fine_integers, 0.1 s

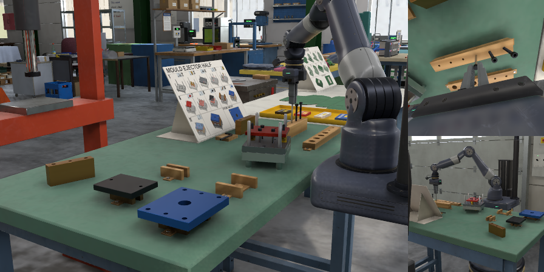R 429 -411 983, 0 0 -100, 1 -100 0, 10. Base. Camera -176 1190 1252, 52 -82 -23, -85 -53 -1
42933,-41107,98305,-31379,-144,22,1033,0,0,0

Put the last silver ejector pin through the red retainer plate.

42963,-41115,101589,-31379,-145,18,32,3,3,0
